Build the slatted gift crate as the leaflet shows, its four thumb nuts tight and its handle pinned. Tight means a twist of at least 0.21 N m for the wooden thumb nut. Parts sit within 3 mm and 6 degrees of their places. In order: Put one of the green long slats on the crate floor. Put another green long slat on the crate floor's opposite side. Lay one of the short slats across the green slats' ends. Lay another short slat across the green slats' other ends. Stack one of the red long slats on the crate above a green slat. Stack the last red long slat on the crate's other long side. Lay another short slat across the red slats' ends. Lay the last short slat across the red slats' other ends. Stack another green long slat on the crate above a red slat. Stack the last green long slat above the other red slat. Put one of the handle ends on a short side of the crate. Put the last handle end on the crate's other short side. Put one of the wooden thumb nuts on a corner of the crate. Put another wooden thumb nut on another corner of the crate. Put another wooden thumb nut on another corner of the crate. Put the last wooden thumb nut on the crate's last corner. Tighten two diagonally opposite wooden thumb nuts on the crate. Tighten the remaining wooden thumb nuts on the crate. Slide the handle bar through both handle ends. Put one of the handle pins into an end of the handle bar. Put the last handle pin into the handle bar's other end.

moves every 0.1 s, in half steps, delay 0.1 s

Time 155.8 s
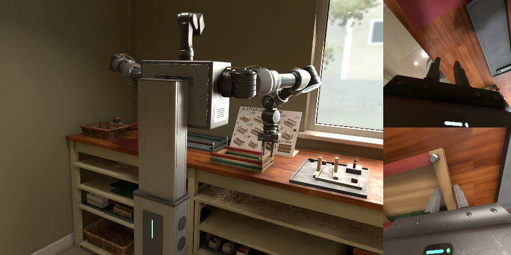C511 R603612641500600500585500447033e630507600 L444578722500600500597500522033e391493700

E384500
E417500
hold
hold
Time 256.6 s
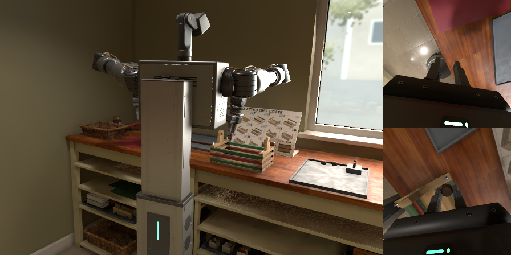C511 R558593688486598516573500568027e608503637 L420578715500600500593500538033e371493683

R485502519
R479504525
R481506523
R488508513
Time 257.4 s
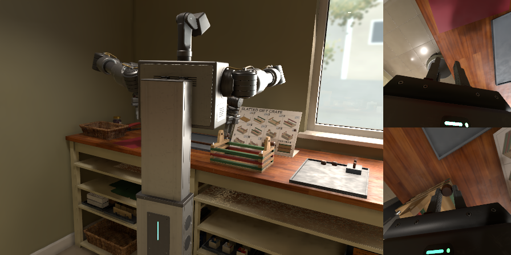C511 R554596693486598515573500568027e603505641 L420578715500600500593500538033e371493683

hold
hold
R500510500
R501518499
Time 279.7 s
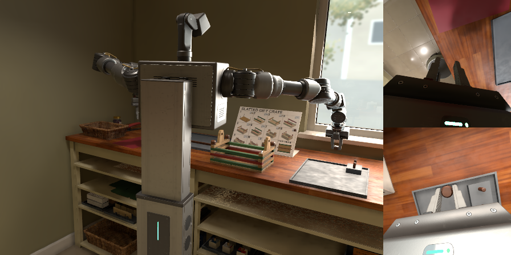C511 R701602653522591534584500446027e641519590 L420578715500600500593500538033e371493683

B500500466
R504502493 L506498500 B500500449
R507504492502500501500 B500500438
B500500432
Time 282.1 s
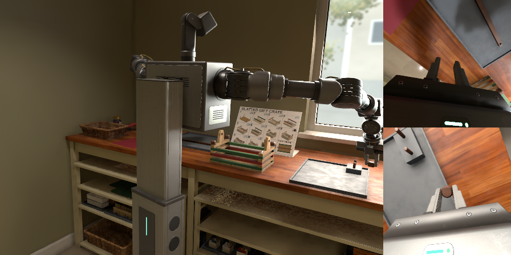C511 R702600579527591530575499434027e637516523 L474577728500600500600500503033e417493715

R382486543501454503500
R382486541499454502500
R385488540499454502500
R386486542502454501500
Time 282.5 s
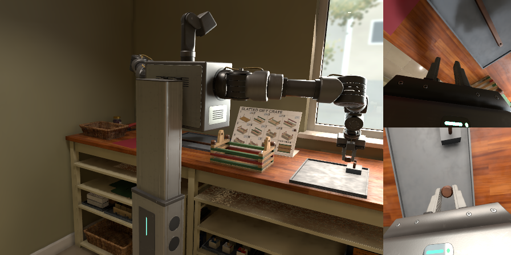C511 R679598587517591537591499459027e635514513 L474578728500600500600500503033e417493715

R383486545501452503500e500488496
R381488544499454502500e502488505
R380488540499454502500e502490510
R381488538500454500500e504494511
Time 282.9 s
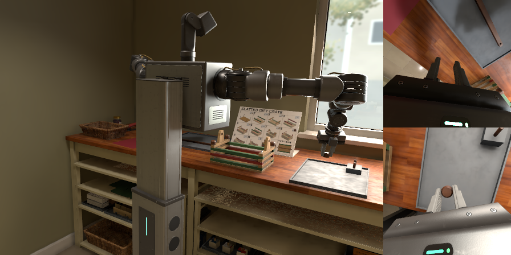C511 R656595595505591540599499489027e634512511 L474578728500600500600500503033e417493715

R387486536502454501500e502492520
R386486538501454503500
R383486539499454502500
R382488541499454502500
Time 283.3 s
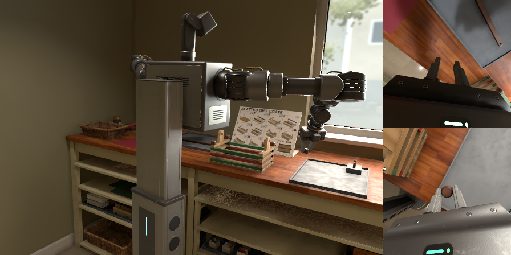C511 R634592602493591540598500519027e635511514 L474578728500600500600500503033e417493715

R381488538500454500500
R381486538501454503500
R380488536499454502500
R382494532499456502500e508490584
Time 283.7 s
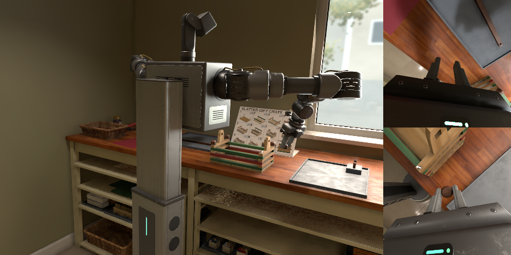C511 R611590610481591536588500548027e637510525 L474578728500600500600500503033e417493715

R399500526500462500500
R424504520502472501500
R454512511502484501500
R483514504
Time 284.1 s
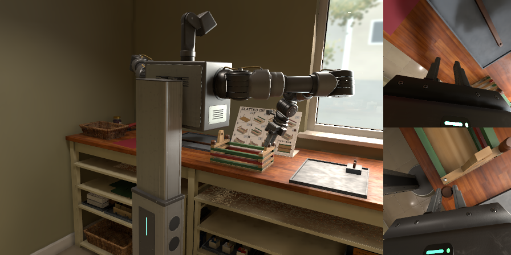C511 R594590614473591531575500566027e638509539 L474578728500600500600500503033e417493715

R498514499
R503510499
R502506501
hold
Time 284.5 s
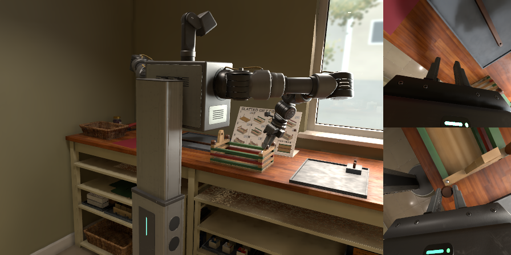C511 R592592614472591531574500568027e639511541 L474577728500600500600500503033e417493715

hold
hold
hold
R492500508
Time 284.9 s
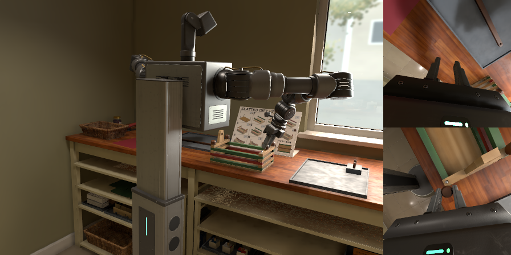C511 R592593615472591531574499568027e639511541 L474578728500600500600500503033e417493715

R486502518498498499500
R478504525
R477506527
R483508519
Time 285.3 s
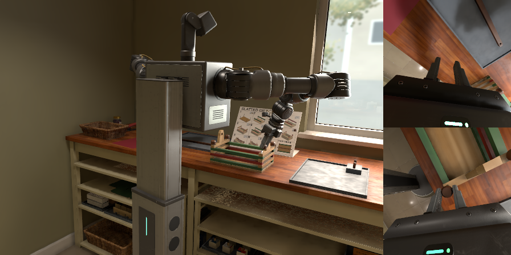C511 R589593618472591530573500568027e638512546 L474578728500600500600500503033e417493715

R493510506
hold
R502504496
hold
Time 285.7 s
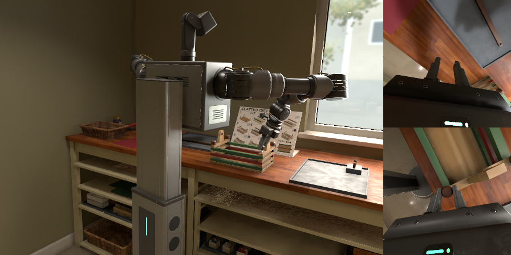C511 R588595620472591530573500568027e638513549 L474578728500600500600500503033e417493715

hold
hold
R502510501
R504520500
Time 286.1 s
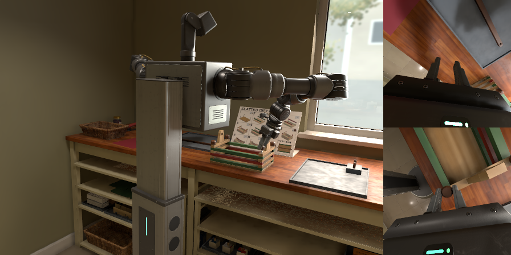C511 R588595620473591530573500568027e638513549 L474578728500600500600500503033e417493715

R503520497
hold
hold
hold
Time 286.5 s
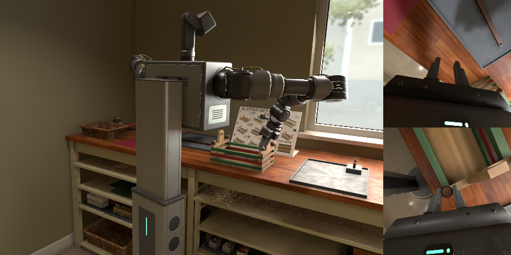C511 R588597620472591531573499568027e638515549 L473578728500600500600500503033e417493715

hold
R499500497
R497492497
R497490497
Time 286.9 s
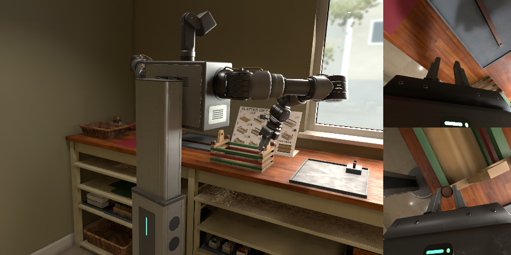C511 R588596620472591530573500568027e638514549 L474578728500600500600500503033e417493715

hold
hold
hold
hold
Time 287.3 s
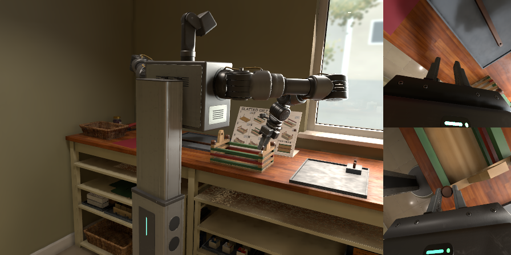C511 R588595619473591530573500568027e638514549 L474578728500600500600500503033e417493715

R504510500
R505518498
R505518498
hold
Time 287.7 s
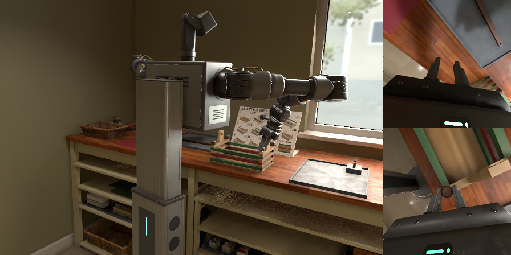C511 R588597619472591530573500568027e638515549 L474578728500600500600500503033e417493715

hold
hold
R500502500e500492504
R500504500
R499504502
